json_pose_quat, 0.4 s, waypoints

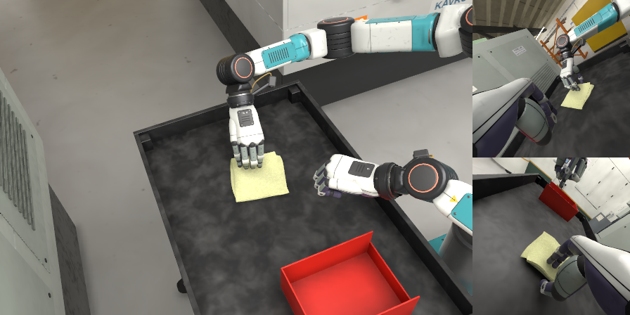R 596 -266 862, 2 5 -100, 19 98 5, 33, tips 15 23 122, 21 71 123, 4 72 123, -12 72 119, -28 74 108. L 528 -40 966, 28 -32 -91, -58 70 -42, 0, tips 21 -44 80, 18 -50 119, 6 -36 87, -9 -31 78, -20 -32 71. Camera 853 438 1698, -19 -64 -74, -93 36 -8
{"right": {"position": [0.596, -0.266, 0.862], "rotation": [0.005, 0.096, 0.995, 0.027], "gripper": 0.033, "thumb": [0.015, 0.023, 0.122], "index": [0.021, 0.071, 0.123], "middle": [0.004, 0.072, 0.123], "ring": [-0.012, 0.072, 0.119], "little": [-0.028, 0.074, 0.108]}, "left": {"position": [0.528, -0.040, 0.966], "rotation": [0.077, -0.333, 0.918, -0.203], "gripper": 0.000, "thumb": [0.021, -0.044, 0.080], "index": [0.018, -0.050, 0.119], "middle": [0.006, -0.036, 0.087], "ring": [-0.009, -0.031, 0.078], "little": [-0.020, -0.032, 0.071]}}

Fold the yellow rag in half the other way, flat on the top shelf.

{"right": {"position": [0.596, -0.266, 0.855], "gripper": 0.034, "little": [-0.027, 0.074, 0.109]}, "left": {"thumb": [0.021, -0.045, 0.079], "index": [0.017, -0.050, 0.119], "ring": [-0.008, -0.031, 0.078]}}
